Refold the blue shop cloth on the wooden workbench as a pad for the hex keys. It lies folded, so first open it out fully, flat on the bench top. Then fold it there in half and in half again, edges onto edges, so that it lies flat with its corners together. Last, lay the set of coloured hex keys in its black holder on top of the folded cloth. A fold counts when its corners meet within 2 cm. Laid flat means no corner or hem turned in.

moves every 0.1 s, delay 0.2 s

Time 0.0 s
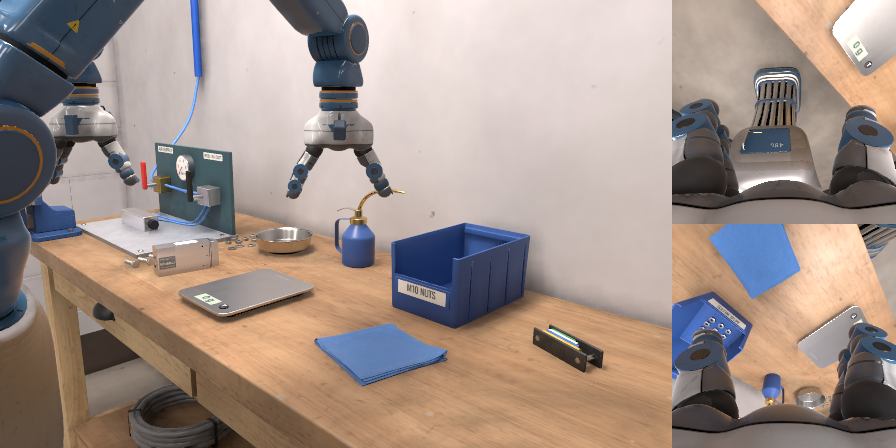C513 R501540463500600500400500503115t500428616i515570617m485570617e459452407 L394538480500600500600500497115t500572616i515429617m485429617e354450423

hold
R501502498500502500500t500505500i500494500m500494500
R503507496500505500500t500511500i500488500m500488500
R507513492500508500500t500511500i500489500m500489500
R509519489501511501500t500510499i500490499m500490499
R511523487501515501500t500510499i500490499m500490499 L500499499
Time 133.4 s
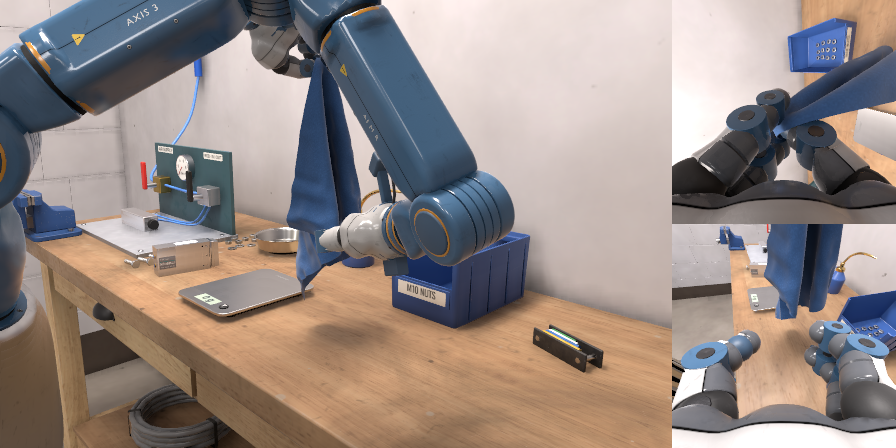C513 R508549416460531586591500542045t500466616i515533617m485533617e485474392 L495495460569556546455583466000t500501614i521497617m478500615e382465415

hold
hold
hold
hold
hold
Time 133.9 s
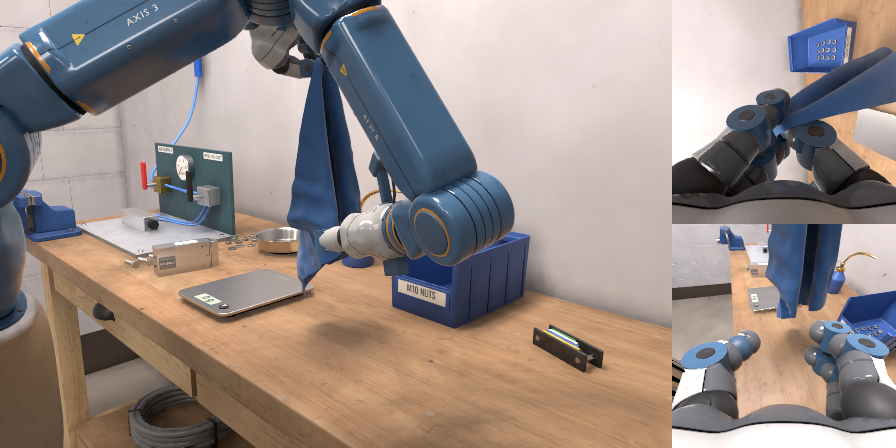C513 R508549416460531586591500542045t500466616i515533617m485533617e485474392 L495495460569556546455583466000t500501614i521497617m478500615e382465415

hold
hold
hold
hold
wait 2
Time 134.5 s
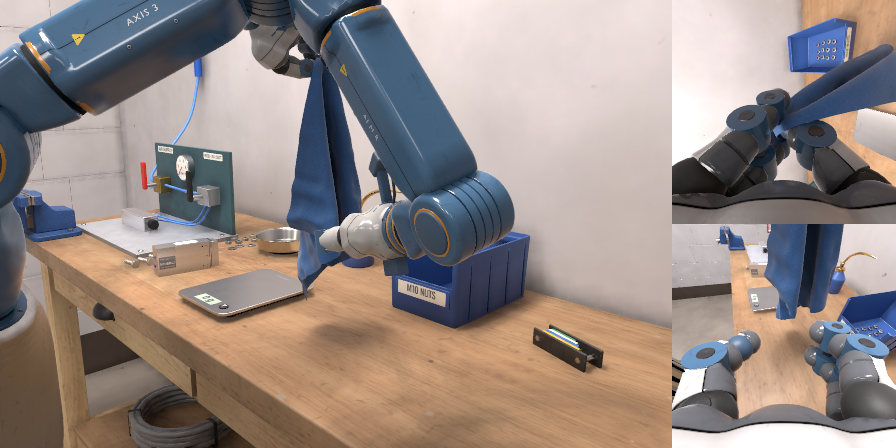C513 R508549416460531586591500542045t500466616i515533617m485533617e485474392 L495495460569556546455583466000t500501614i521497617m478500615e382465415

hold
hold
hold
hold
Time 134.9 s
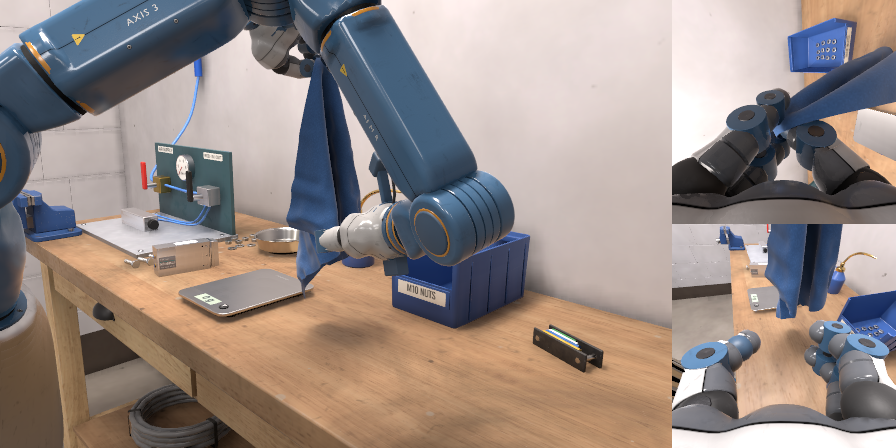C513 R508549416460531586591500542045t500466616i515533617m485533617e485474392 L495495460569556546455583466000t500501614i521497617m478500615e382465415

hold
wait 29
R500501499 L499501500497497499500
R499502499500501500500 L498502499493493498500
R498503500 L497502498491491497500
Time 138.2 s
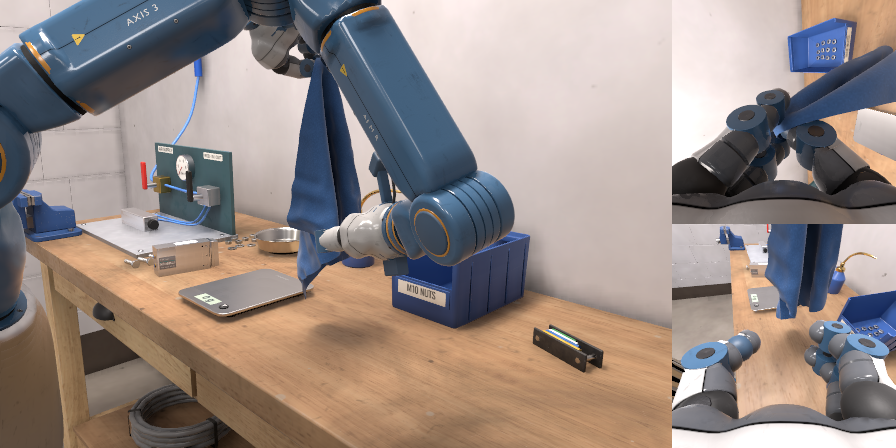C513 R508550416460531586591500542045t500466616i515533617m485533617e485474392 L494495460569556546456582464000t500501614i521497617m478500615e382465415

R498504500500502500500 L496502499490489496500
R498504500500502500500 L496503499490488496500
R498505499500502500500 L496503499490489497500
R498506499500502500500 L496503499489489497500
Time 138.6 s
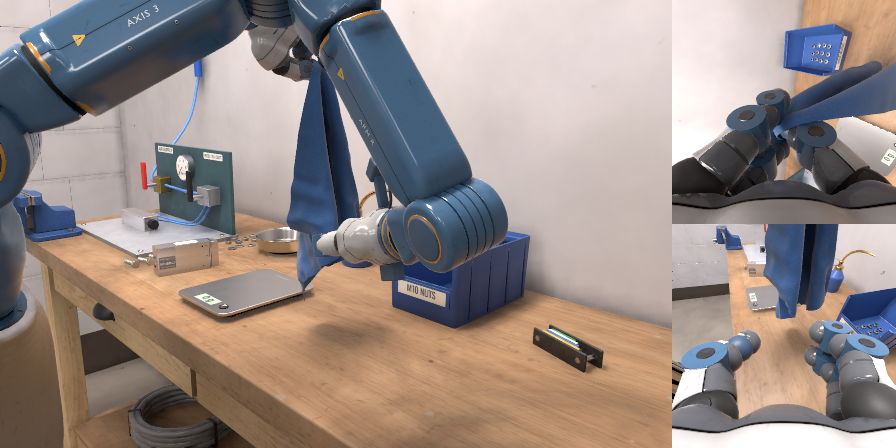C513 R507551416462531587592500540045t500466616i515533617m485533617e485474392 L493496459564560548468578446000t500501614i521497617m478500615e383464413

R497505499500503500500 L496503499489489496500
R497505500500503500500 L496503499490489496500
R497506499500502500500 L496503498490488496500
R497506499500502500500 L497503498490488497500
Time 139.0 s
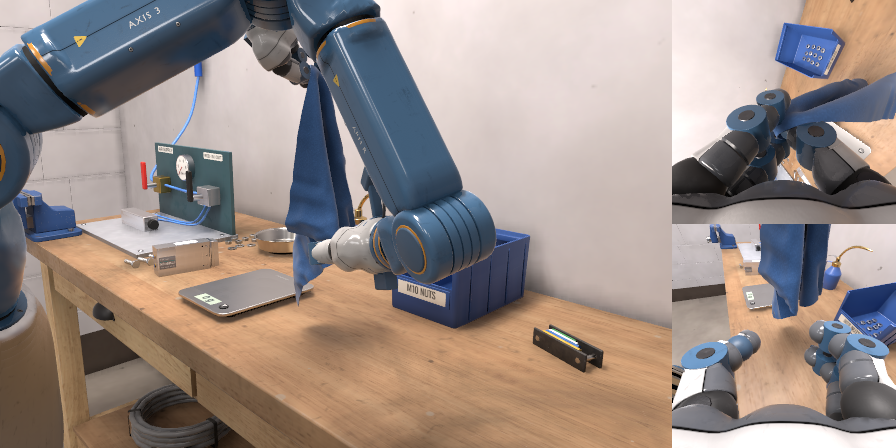C513 R506554416466531589593500536045t500466616i515533617m485533617e486475392 L491498459559565548483568429000t500501614i521497617m478500615e384465412

R498505500500503500500 L497503499489489497500
R497505500500503500500 L496503499489489496500
R496506500500503500500 L495503499490489496500
R497506499 L496503499490489496500
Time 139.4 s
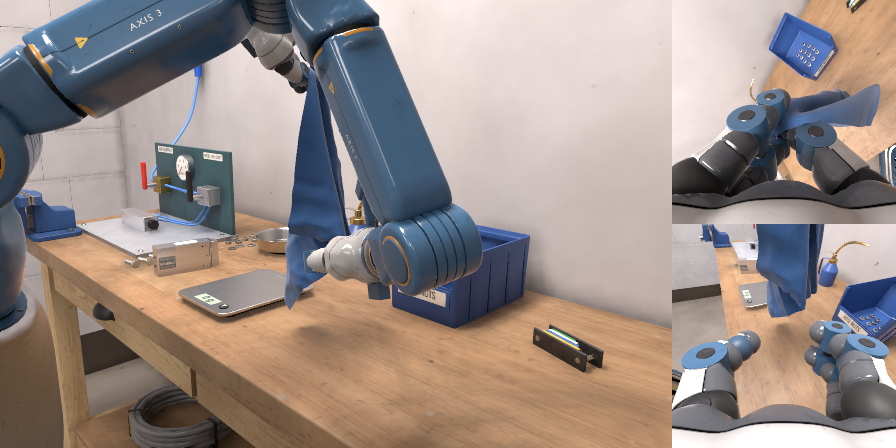C513 R504557415469531590595500532045t500466616i515533617m485533617e486476391 L490499458555569547500556417000t500501614i521497617m478500615e386466411

R498506499500502500500 L496503499489489497500
R498506500500503500500 L496503499489489497500
R497506500500503500500 L496503499490489496500
R497505499500503500500 L496503499490489496500
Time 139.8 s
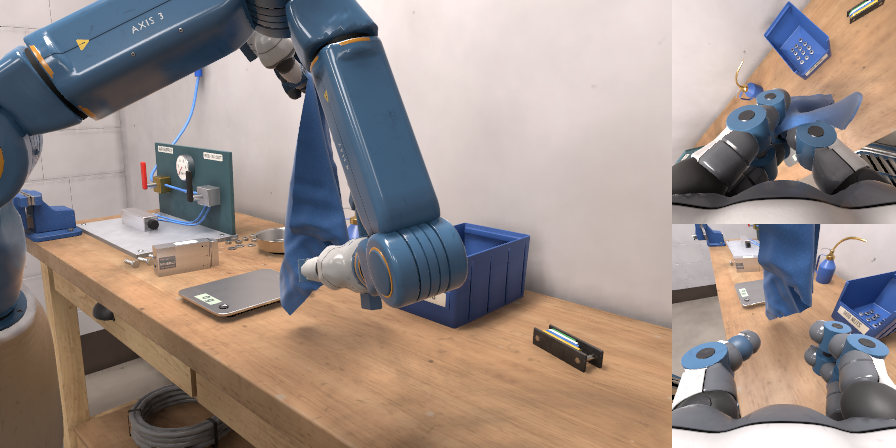C513 R503559415473531591596500528045t500466616i515533617m485533617e487477391 L488500458551574544518541411000t500501614i521497617m478500615e387467411

R497505499500503500500 L496503498489488497500
R497506499500502500500 L496504499489488497500
R498506499499502500500 L497504499490489496500
R498506499499503500500 L496502499490489496500
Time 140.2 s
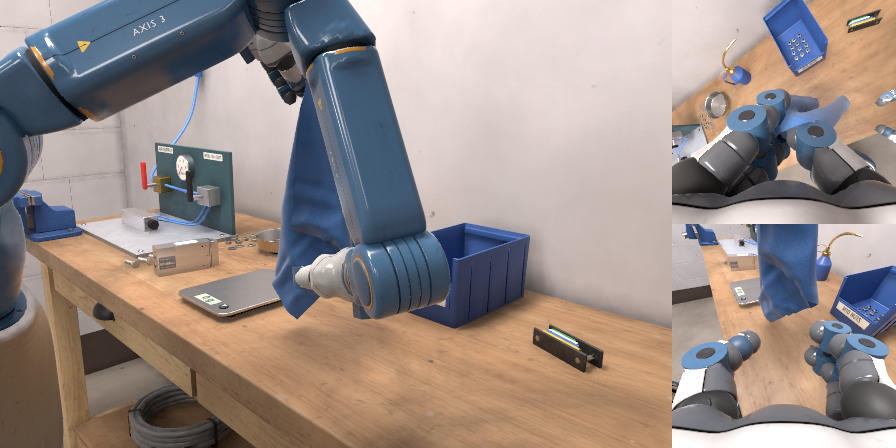C513 R502562415477530592597500525045t500466616i515533617m485533617e487478391 L486502458547578540536525410000t500501614i521497617m478500615e388468411

R497506499500503500500 L495502499489489496500
R497505500500502500500 L496505499489489496500
R498504500500502500500 L496507499490489497500
R498504500500502500500 L495511499491489498500
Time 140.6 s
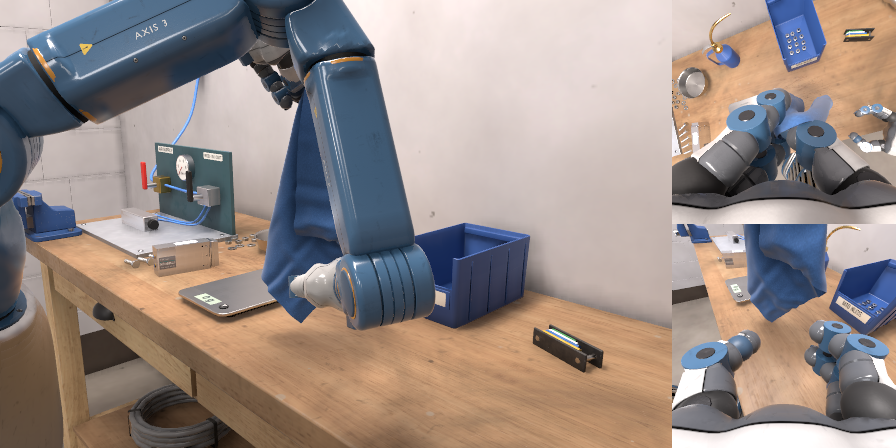C513 R501565415480531593598500521045t500466616i515533617m485533617e488479391 L485504457545582535552507415000t500501614i521497617m478500615e387469413

R498504499500502500500 L494514499492489499500
R498503500 L494517499493490499500
R498503500500501500500 L495518499494491499500e497500505
R499502500500501500500 L496515500495492499500
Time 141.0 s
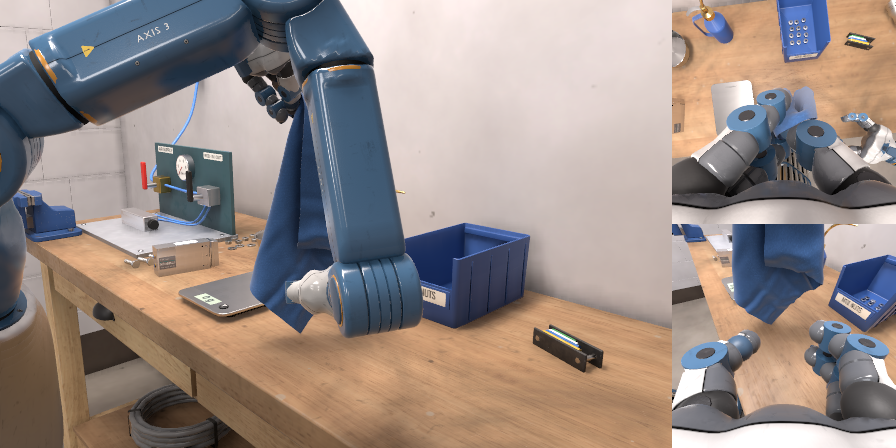C513 R500567415483531594598500518045t500466616i515533617m485533617e489480391 L482510457542585532566496425000t500501614i522497617m478500615e387469413

R499501500500501500500 L496511500496494500500
L498506499498497500500
hold
hold
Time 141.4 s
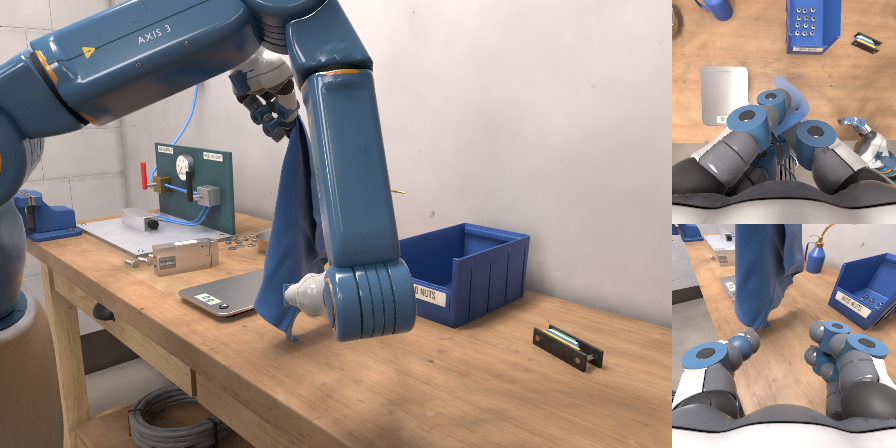C513 R500567415484531594599500517045t500466616i515533617m485533617e489481391 L481515457539587531572491432000t500501614i522497617m478500615e386469415

hold
hold
hold
hold
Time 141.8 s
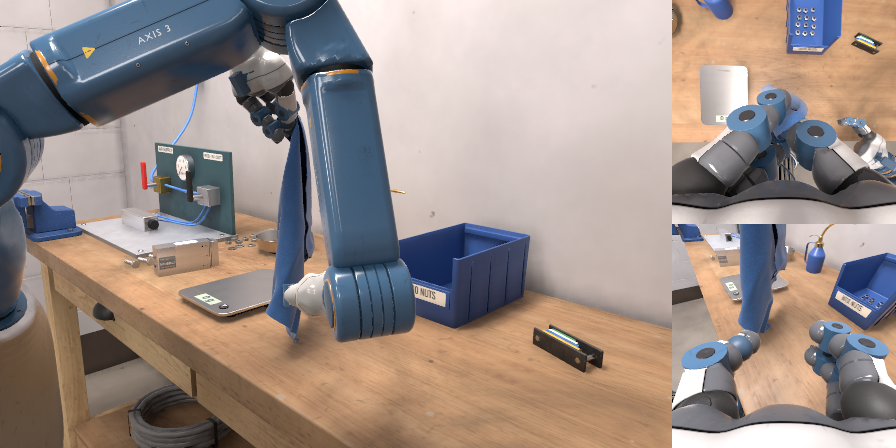C513 R500567415484531594599500517045t500466616i515533617m485533617e489481391 L481515457540587531572491432000t500501614i522497617m478500615e386469415

hold
hold
hold
hold
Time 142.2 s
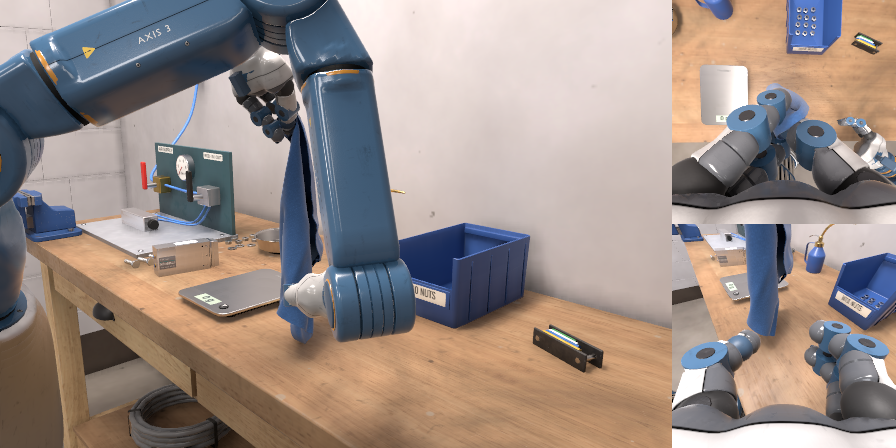C513 R500567415484531594599500517045t500466616i515533617m485533617e489481391 L481515457540587531572491432000t500501614i522498617m478500615e386469415

hold
hold
hold
hold
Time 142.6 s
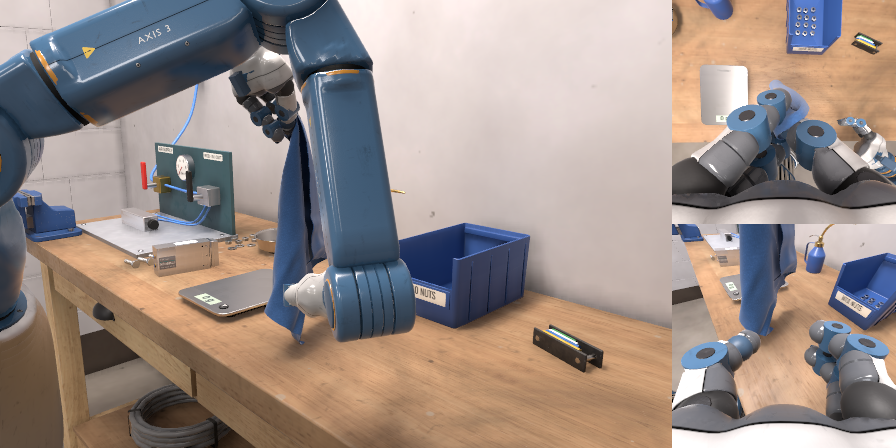C513 R500567415484531594599500517045t500466616i515533617m485533617e489481391 L481515457540587531572491432000t500501614i522498617m478500615e386469415

hold
hold
hold
hold
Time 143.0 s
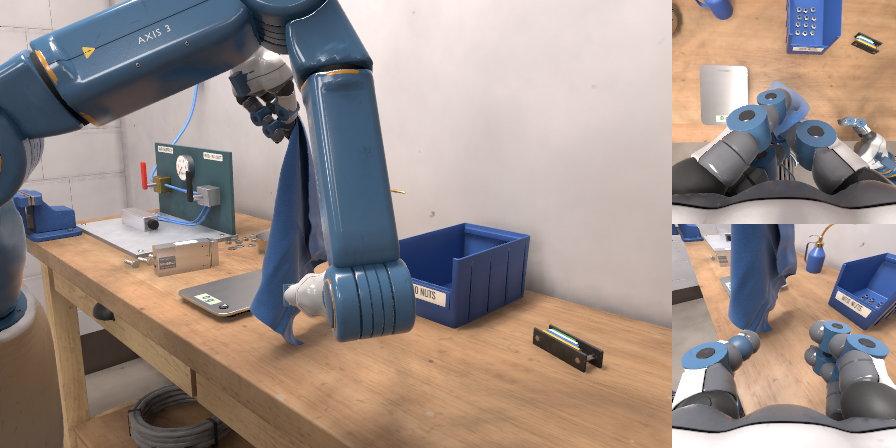C513 R500567415484531594599500517045t500466616i515533617m485533617e489481391 L481515457540587531572491432000t500501614i522498617m478500615e386469415

hold
hold
hold
hold
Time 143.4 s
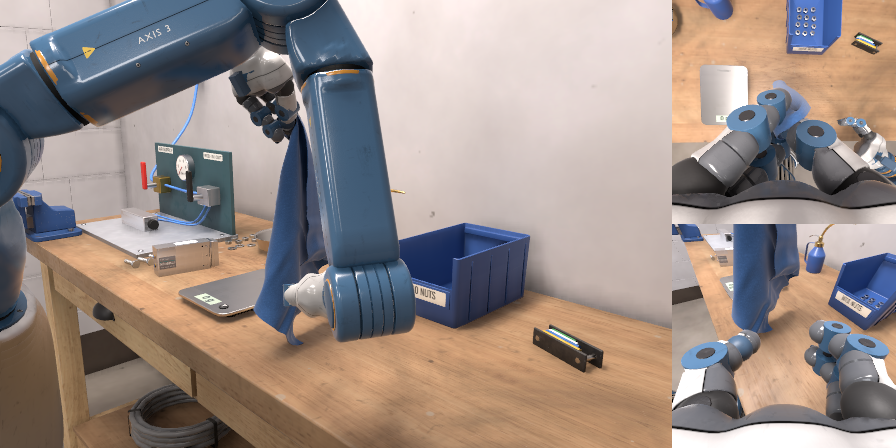C513 R500567415484531594599500517045t500466616i515533617m485533617e489481391 L481515457540587531572491432000t500501614i522498617m478500615e386469415

hold
hold
hold
hold
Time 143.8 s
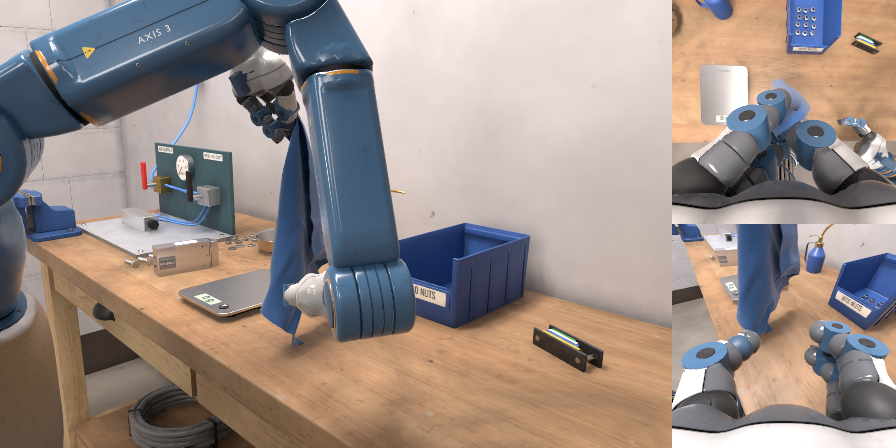C513 R500567415484531594599500517045t500466616i515533617m485533617e489481391 L481515457540587531572491432000t500501614i522498617m478500615e386469415

hold
hold
hold
hold
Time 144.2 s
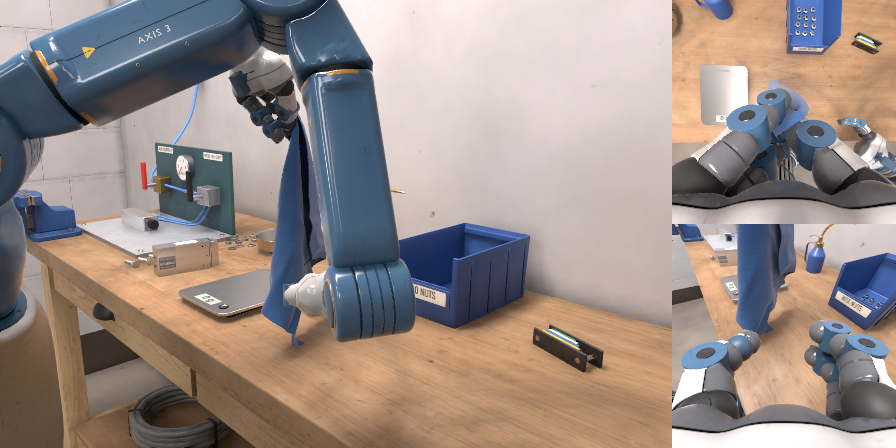C513 R500567415484531594599500517045t500466616i515533617m485533617e489481391 L481515457540587531572491432000t500501614i522498617m478500615e386469415

hold
hold
hold
hold
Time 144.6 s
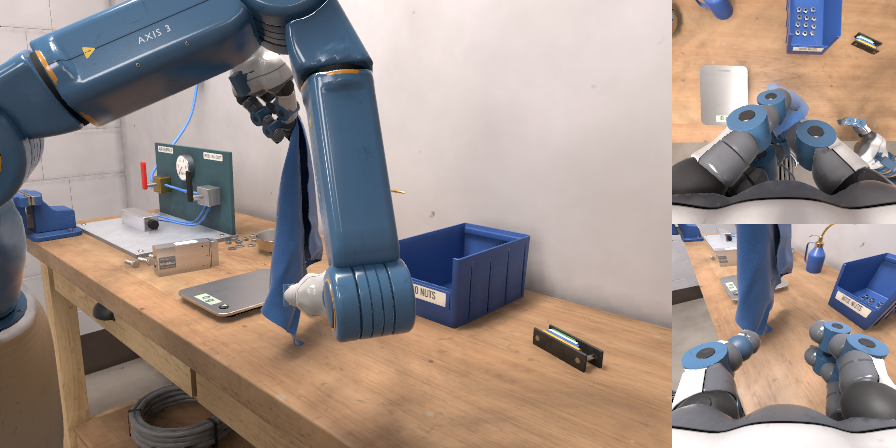C513 R500567415484531594599500517045t500466616i515533617m485533617e489481391 L481515457540587531572491432000t500501614i522498617m478500615e386469415

hold
hold
hold
hold
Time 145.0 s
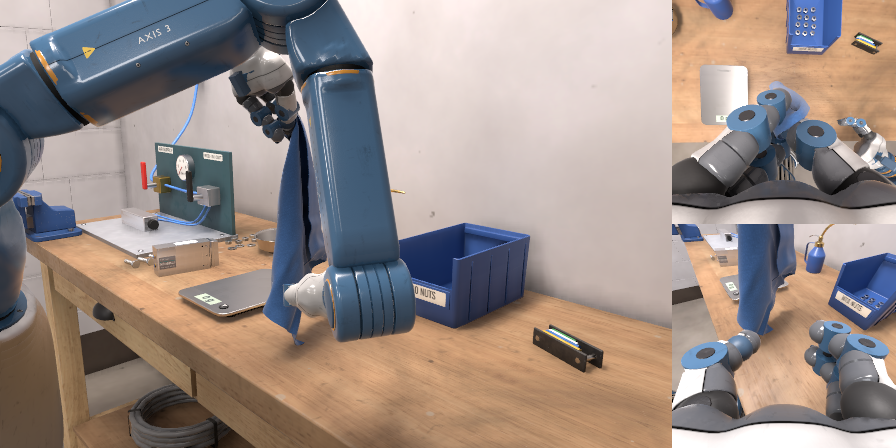C513 R500567415484531594599500517045t500466616i515533617m485533617e489481391 L481515457540587531572491432000t500501614i522498617m478500615e386469415

hold
hold
hold
hold
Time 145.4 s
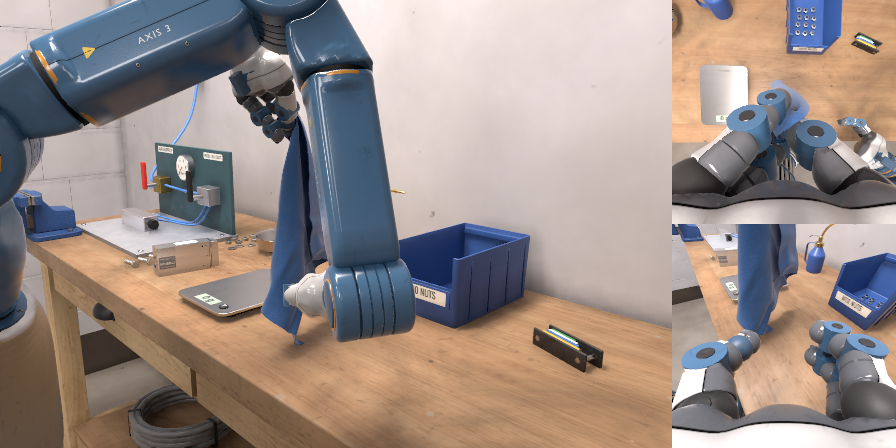C513 R500567415484531594599500517045t500466616i515533617m485533617e489481391 L481515457540587531572491432000t500501614i522498617m478500615e386469415

hold
hold
hold
hold
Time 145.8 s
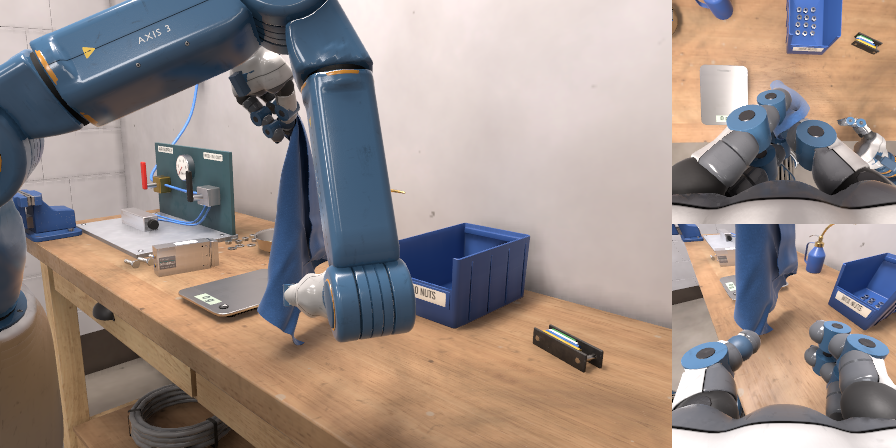C513 R500567415484531594599500517045t500466616i515533617m485533617e489481391 L481515457540587531572491432000t500501614i522498617m478500615e386469415

hold
hold
hold
hold
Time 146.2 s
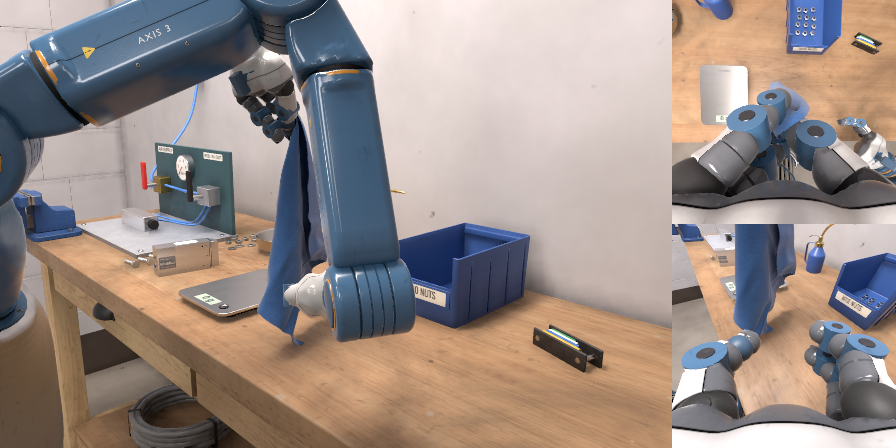C513 R500567415484531594599500517045t500466616i515533617m485533617e489481391 L481515457540587531572491432000t500501614i522498617m478500615e386469415

hold
hold
hold
hold
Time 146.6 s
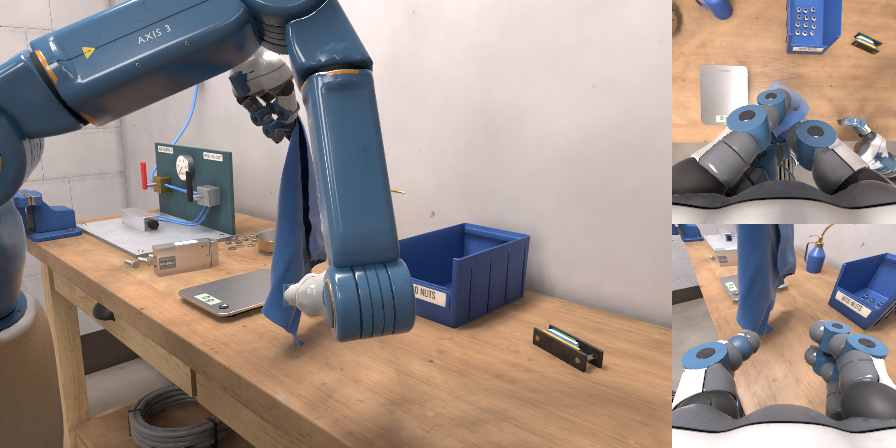C513 R500567415484531594599500517045t500466616i515533617m485533617e489481391 L481515457540587531572491432000t500501614i522498617m478500615e386469415

hold
R499498508500502500500t500502500i500499500m500499500
R498497517501504500500
R497495522501504500500t500506498i500496499m500496499
R496495523501504500500t500501500i500499500m500499500
R496495524501505500500t500504499i500497499m500497499
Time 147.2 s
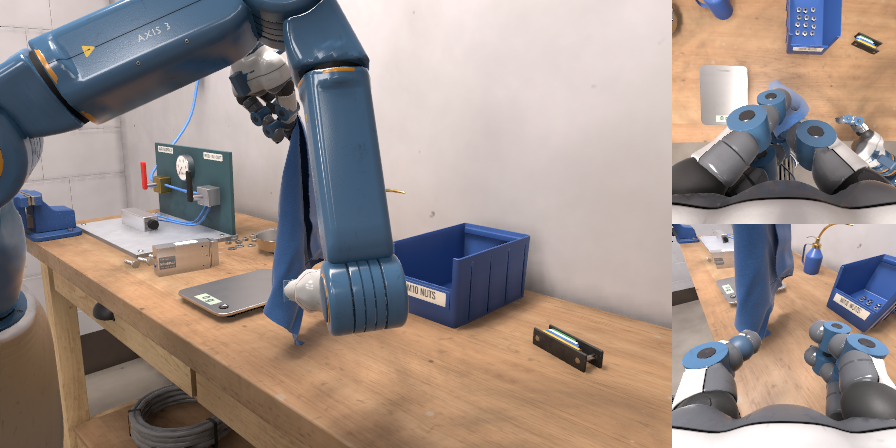C513 R499566420488530595599500513043t500467616i515532617m485532617e487478393 L481515457540587531572491432000t500501614i522498617m478500615e386469415

R497495524500505500500t500499501i500500501m500500501
R497495523500504500500
R496496521501503500500
R496498517
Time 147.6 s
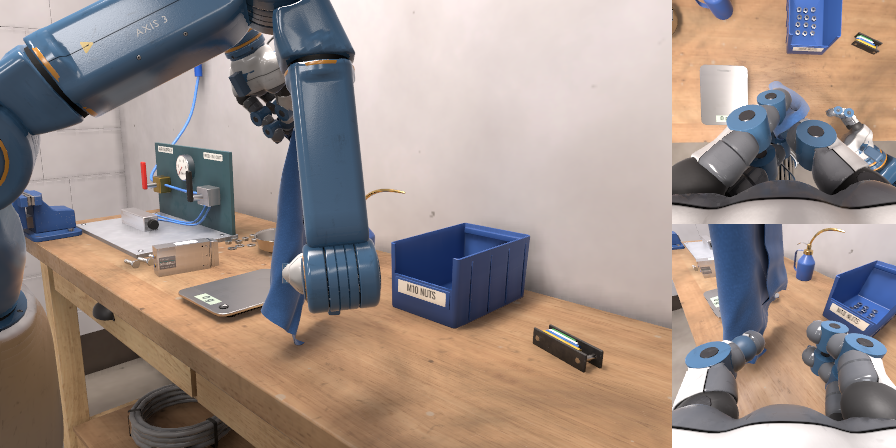C513 R498564431494530595600500506038t500470616i515530617m485530617e484474397 L481515457540587531572491432000t500501614i522498617m478500615e386469415

R496499514500501500500t500499500
R496499514
R496499514
R496500513
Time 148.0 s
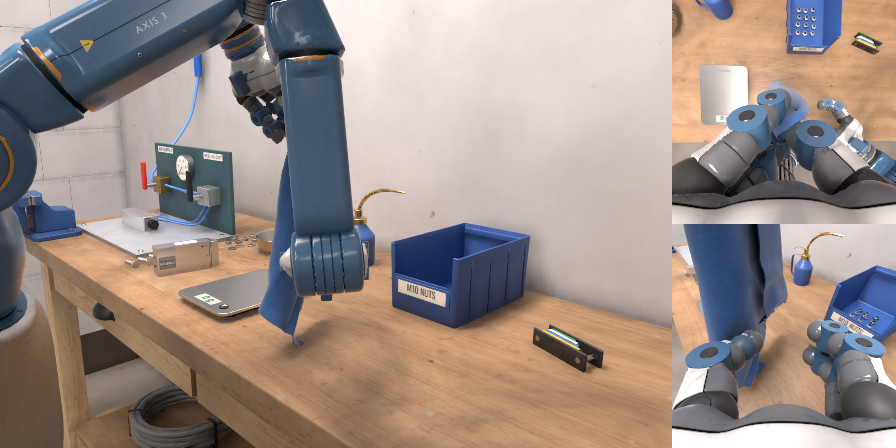C513 R496564438497529596600500504040t500468616i515531618m485531618e482473399 L481515457540587531572491432000t500501614i522498617m478500615e386469415

R496500513
R496500512
R496499510
R495499509
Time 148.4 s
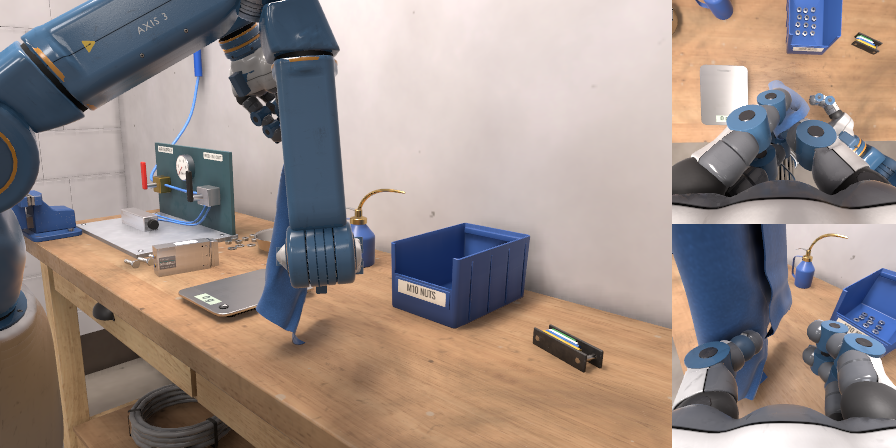C513 R494564445497529596600500504041t500468616i515531618m485531618e481472401 L481515457540587531572491432000t500501614i522498617m478500615e386469415

R496500508
R498500505
hold
hold
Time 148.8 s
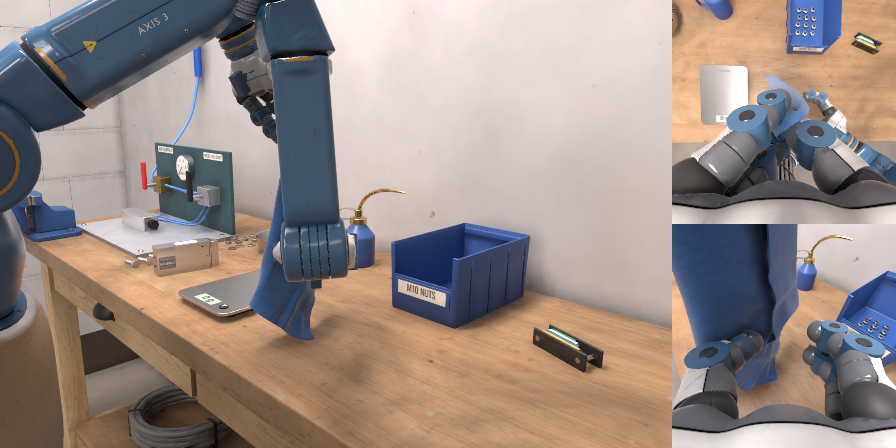C513 R493564449497529596600500504041t500468616i515531618m485531618e480472403 L481515457540587531572491432000t500501614i522498617m478500615e386469415

hold
hold
hold
hold
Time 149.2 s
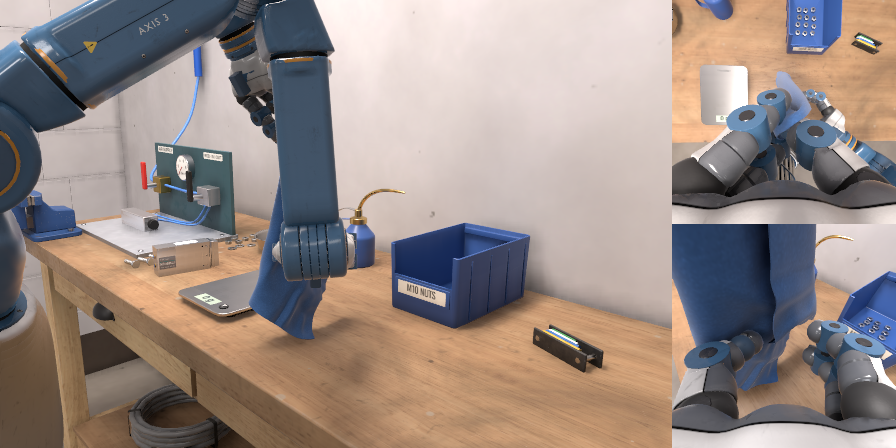C513 R493564449497529596600500504041t500468616i515531618m485531618e480472403 L481515457540587531572491432000t500501614i522498617m478500615e386469415

hold
hold
hold
hold
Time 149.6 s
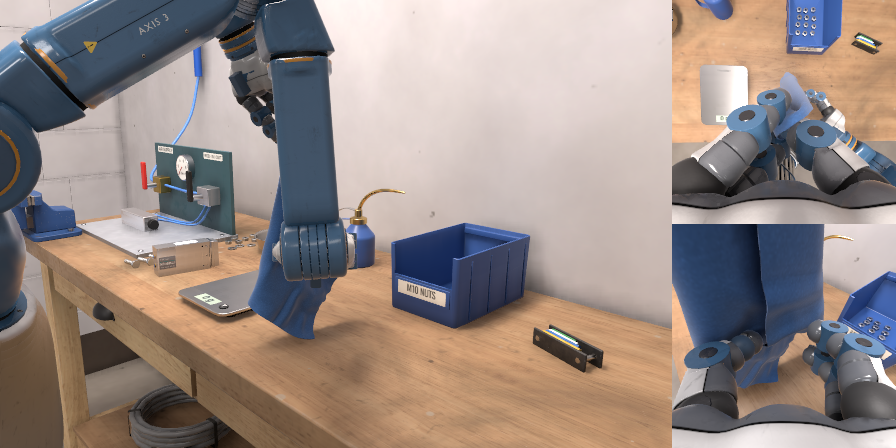C513 R493564449497529596600500504041t500468616i515531618m485531618e480472403 L481515457540587531572491432000t500501614i522498617m478500615e386469415

hold
hold
hold
hold
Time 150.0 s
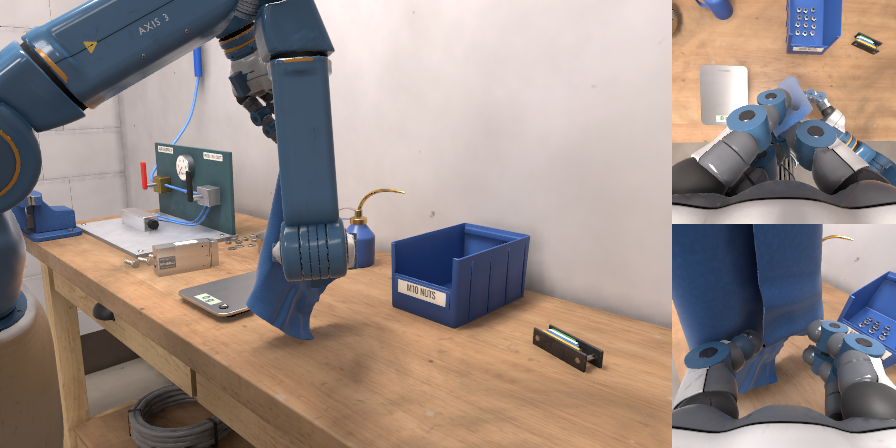C513 R493564449497529596600500504041t500468616i515531618m485531618e480472403 L481515457540587531572491432000t500501614i522498617m478500615e386469415

hold
hold
hold
hold
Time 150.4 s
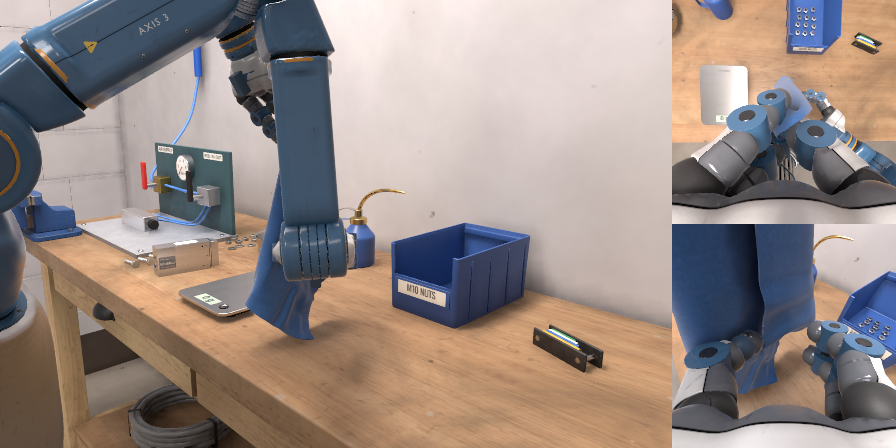C513 R493564449497529596600500504041t500468616i515531618m485531618e480472403 L481515457540587531572491432000t500501614i522498617m478500615e386469415

hold
hold
hold
hold
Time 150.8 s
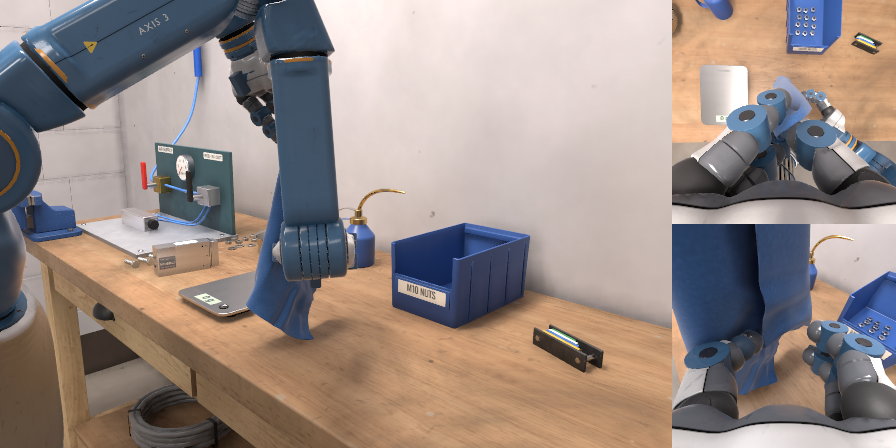C513 R493564449497529596600500504041t500468616i515531618m485531618e480472403 L481515457540587531572491432000t500501614i522498617m478500615e386469415

hold
hold
hold
hold
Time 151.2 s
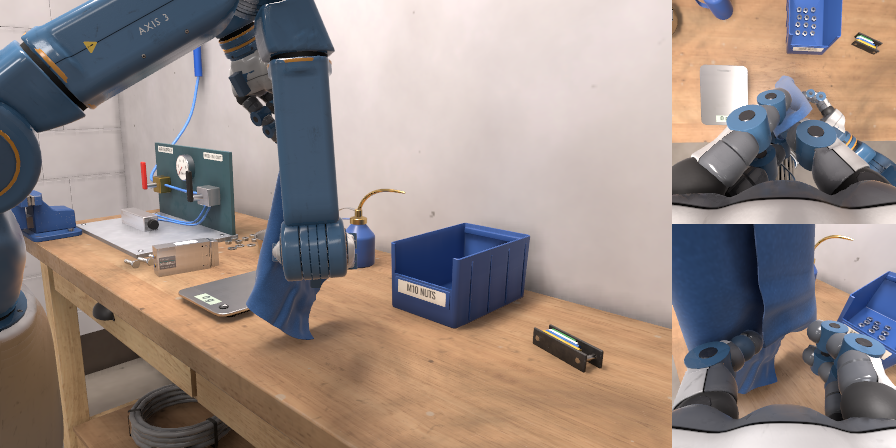C513 R493564449497529596600500504041t500468616i515531618m485531618e480472403 L481515457540587531572491432000t500501614i522498617m478500615e386469415

hold
hold
hold
hold
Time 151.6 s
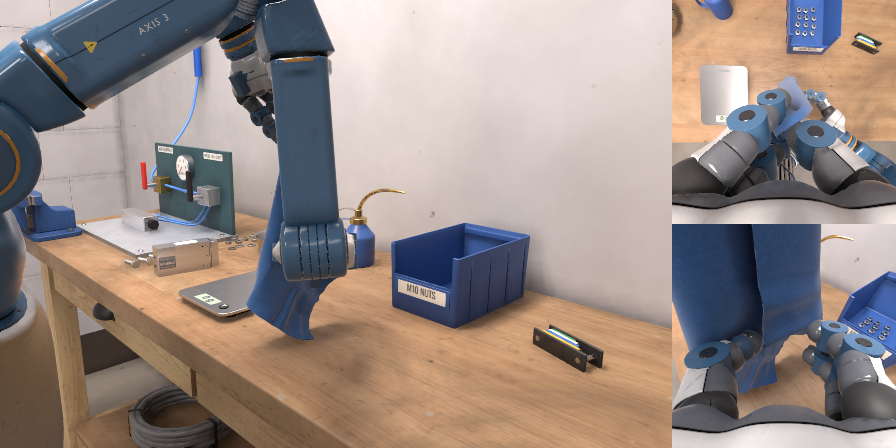C513 R493564449497529596600500504041t500468616i515531618m485531618e480472403 L481515457540587531572491432000t500501614i522498617m478500615e386469415

hold
hold
hold
hold
hold
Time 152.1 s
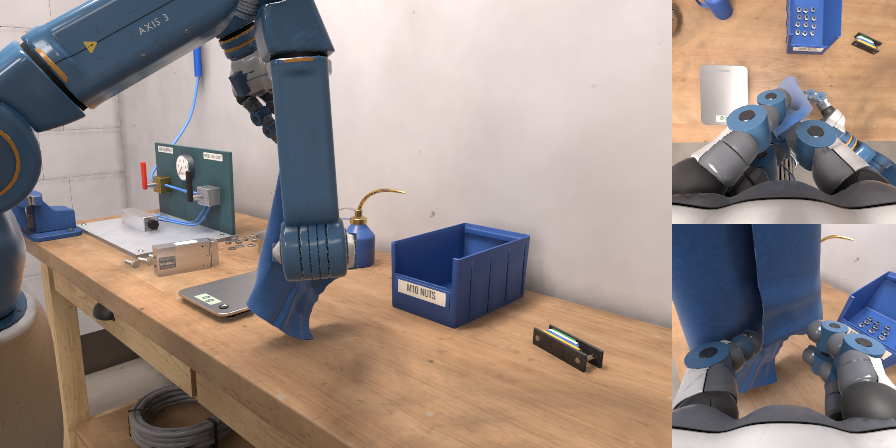C513 R493564449497529596600500504041t500468616i515531618m485531618e480472403 L481515457540587531572491432000t500501614i522498617m478500615e386469415

hold
hold
hold
hold
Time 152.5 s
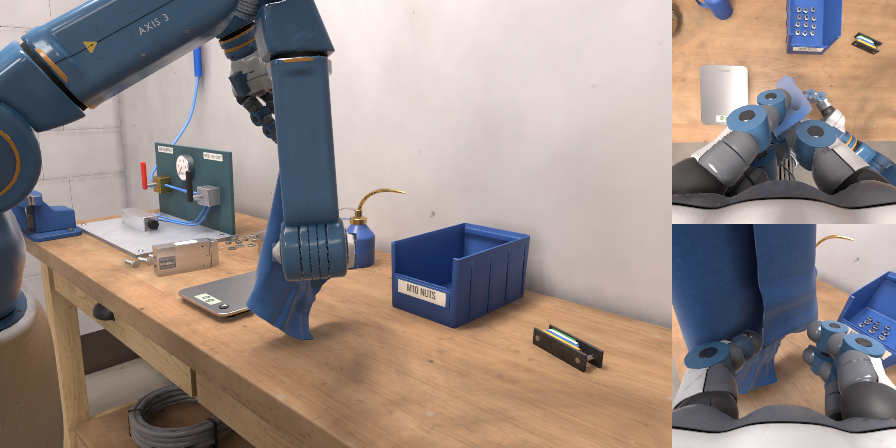C513 R493564449497529596600500504041t500468616i515531618m485531618e480472403 L481515457540587531572491432000t500501614i522498617m478500615e386469415

hold
hold
hold
hold
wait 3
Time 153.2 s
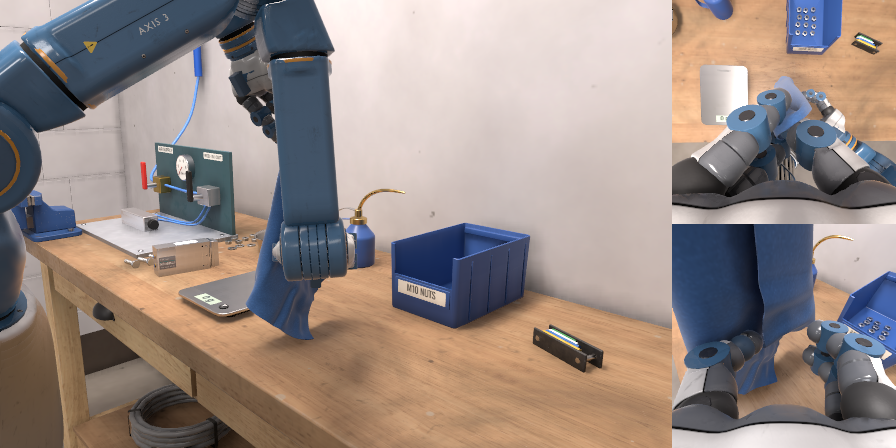C513 R493564449497529596600500504041t500468616i515531618m485531618e480472403 L481515457540587531572491432000t500501614i522498617m478500615e386469415

hold
hold
hold
hold
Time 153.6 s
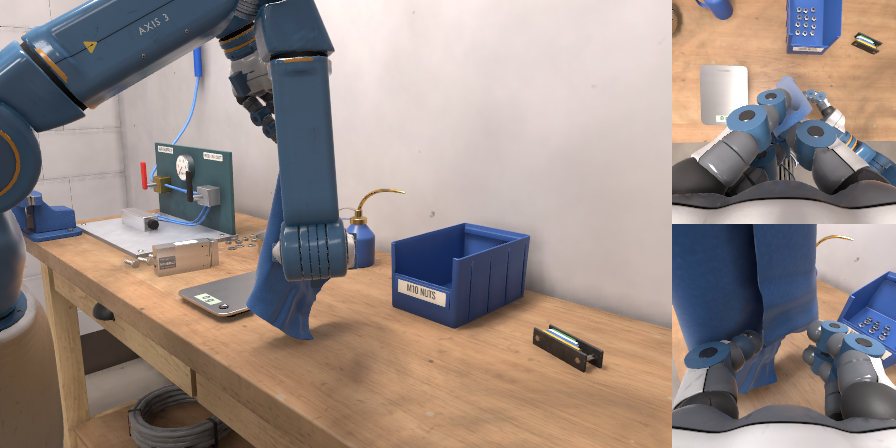C513 R493564449497529596600500504041t500468616i515531618m485531618e480472403 L481515457540587531572491432000t500501614i522498617m478500615e386469415

hold
hold
hold
hold
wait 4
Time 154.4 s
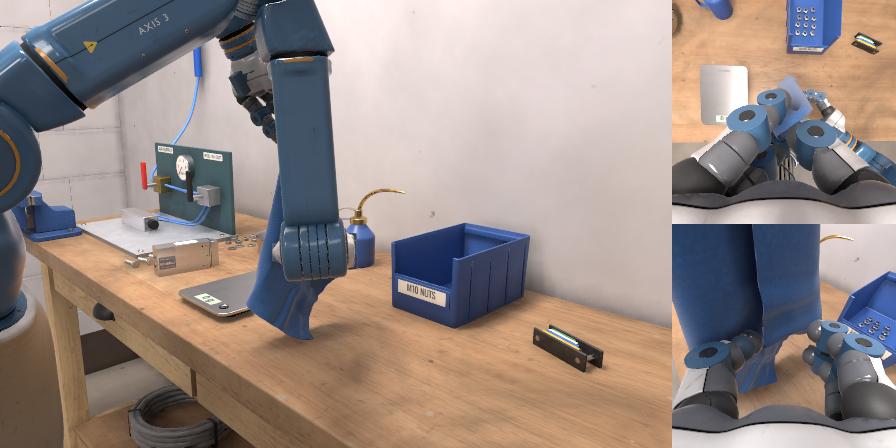C513 R493564449497529596600500504041t500468616i515531618m485531618e480472403 L481515457540587531572491432000t500501614i522498617m478500615e386469415

hold
hold
hold
hold
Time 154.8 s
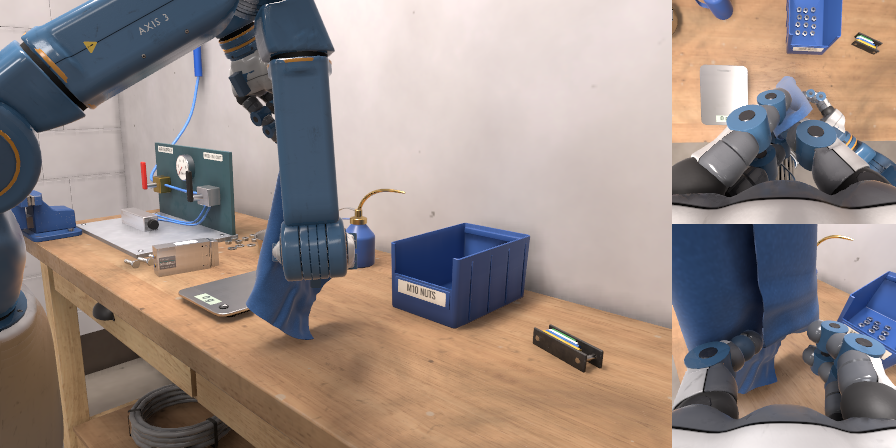C513 R493564449497529596600500504041t500468616i515531618m485531618e480472403 L481515457540587531572491432000t500501614i522498617m478500615e386469415

hold
hold
hold
hold
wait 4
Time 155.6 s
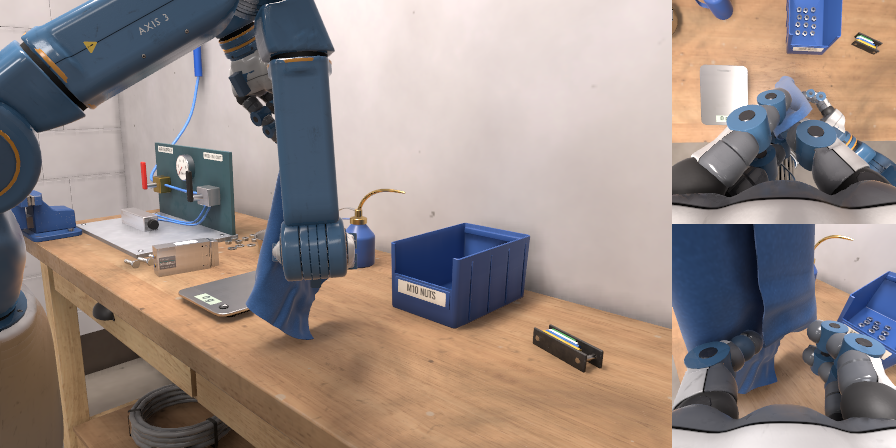C513 R493564449497529596600500504041t500468616i515531618m485531618e480472403 L481515457540587531572491432000t500501614i522498617m478500615e386469415

hold
hold
hold
hold
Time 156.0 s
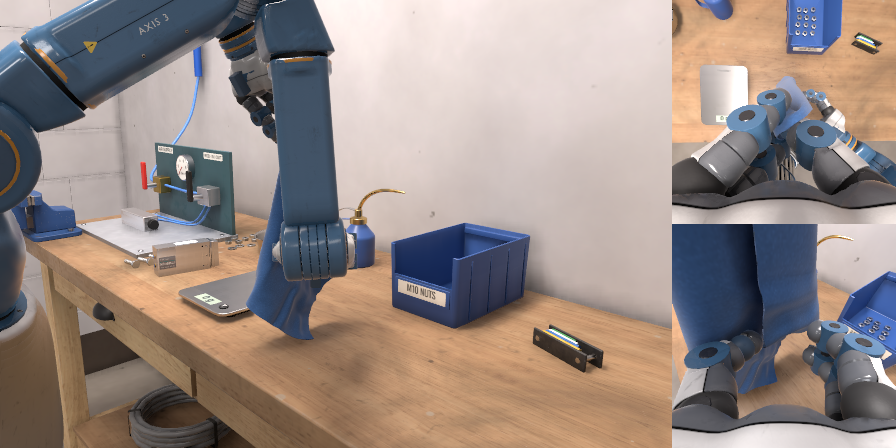C513 R493564449497529596600500504041t500468616i515531618m485531618e480472403 L481515457540587531572491432000t500501614i522498617m478500615e386469415

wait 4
R498499504t500504500i500496500m500496500
R496499509t500503499i500497499m500497499
R495499511t500506498i500494498m500494498
R495499511t500504500i500496500m500496500
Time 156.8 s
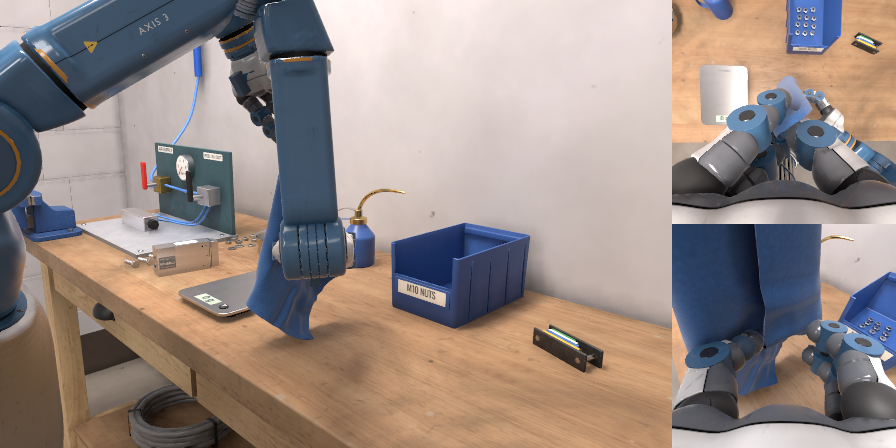C513 R492563451497529596600500504036t500470616i515529618m485529618e480472404 L481515457540587531572491432000t500501614i522498617m478500615e386469415

R496498510t500503499i500497499m500497499
R496499509t500500501i500499501m500500501
R498499505t500501500i500498500m500499500
Rt500505498i500495498m500495498
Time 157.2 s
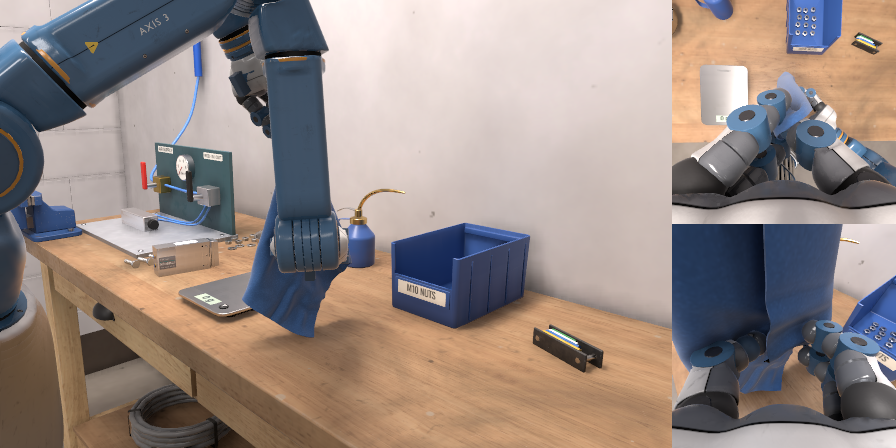C513 R490563455497529596600500504029t500474615i515525617m485525617e479471405 L481515457540587531572491432000t500501614i522498617m478500615e386469415

Rt500510496i500492497m500491497
Rt500508497m500493498
Rt500504499i500497499m500496499
Rt500500501m500500501
